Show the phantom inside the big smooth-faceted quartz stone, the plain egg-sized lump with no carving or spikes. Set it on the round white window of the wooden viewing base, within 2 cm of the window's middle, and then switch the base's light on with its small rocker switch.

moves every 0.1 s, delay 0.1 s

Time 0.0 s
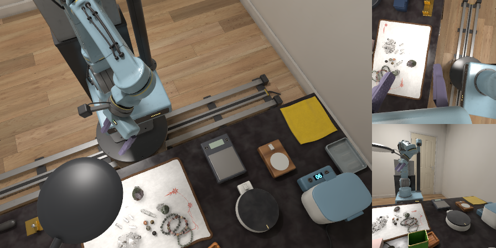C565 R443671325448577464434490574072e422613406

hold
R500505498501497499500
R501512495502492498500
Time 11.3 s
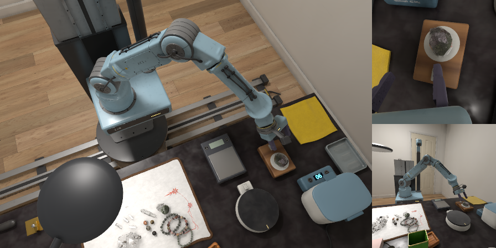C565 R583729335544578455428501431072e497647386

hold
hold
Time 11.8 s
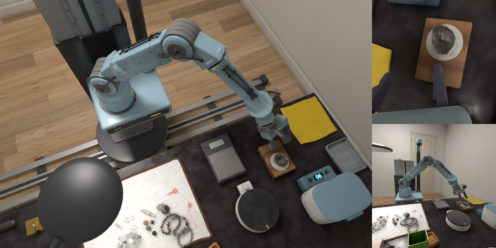C565 R583729335544578455428501431072e498648387

R499504500
R499504500
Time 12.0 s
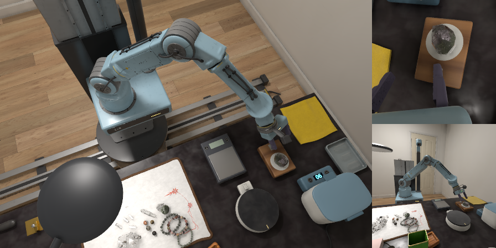C565 R583730335544578455428501431072e498648387

R500504500
R500504500
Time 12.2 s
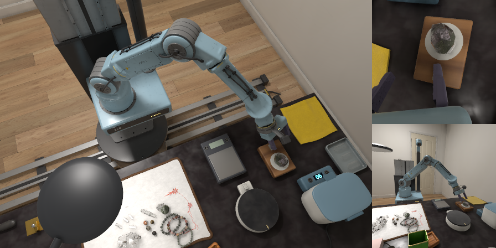C565 R583731335544578455428501431072e498648387

R500503500
R500504500
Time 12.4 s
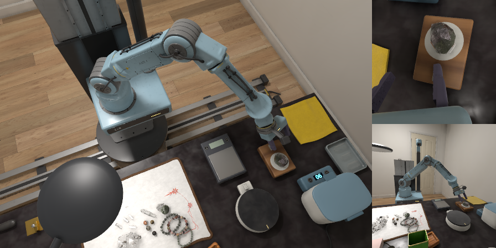C565 R583731335544578455428501431072e498649387

R500504500
R500504500
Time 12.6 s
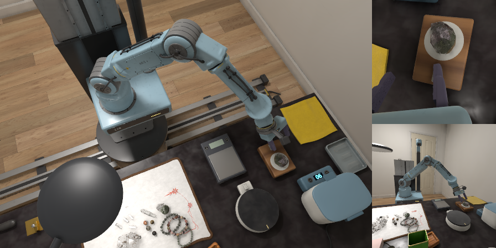C565 R583732335544578455428501431072e499649387

R500500500500500500500
hold
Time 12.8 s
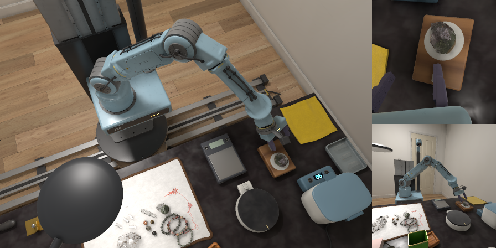C565 R583732335544578455428501431072e499649387

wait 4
R500499500500500501500
R500492500
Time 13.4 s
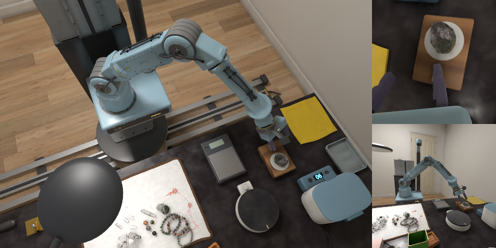C565 R583732335544578455428501431072e499649387

R499482502
R493473507
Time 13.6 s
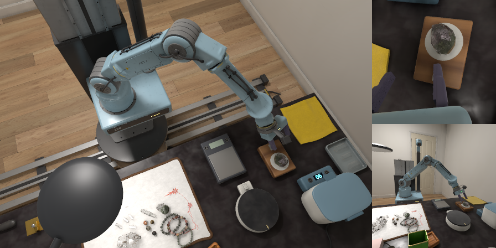C565 R583729335543578455428500431072e498648387

R488468511
R485465516
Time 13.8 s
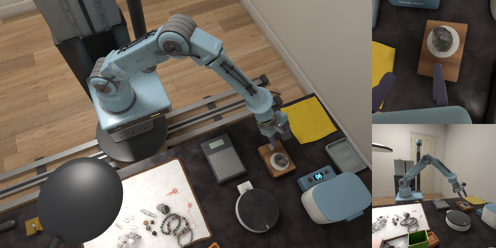C565 R581723337544578455428500431072e495645387

R484464518
R485468516
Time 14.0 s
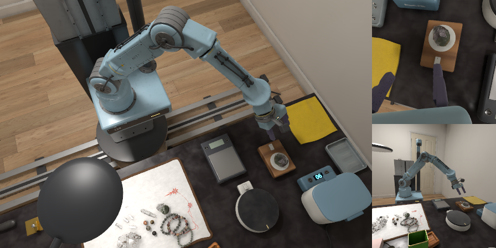C565 R578715341544578455428500430072e490639389

R488477511
R494489506
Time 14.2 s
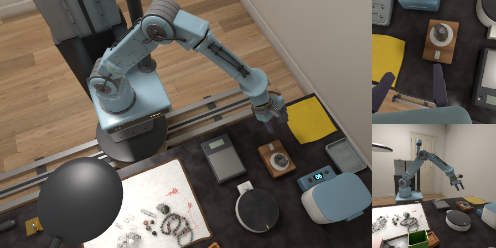C565 R575710344544578455428500430072e484635391

R498496502
hold
